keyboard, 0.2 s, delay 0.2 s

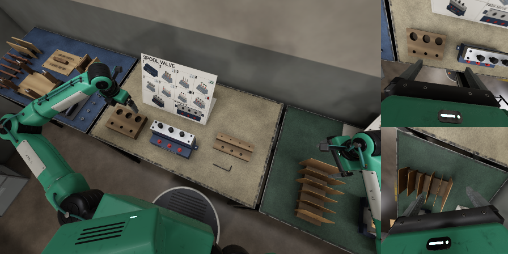R 475 709 152, 0 100 0, -8 0 100, 110. L -346 682 404, 0 100 0, 91 0 -40, 110. Base. Camera 942, -6 92 39, 100 7 0

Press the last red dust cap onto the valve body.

esc
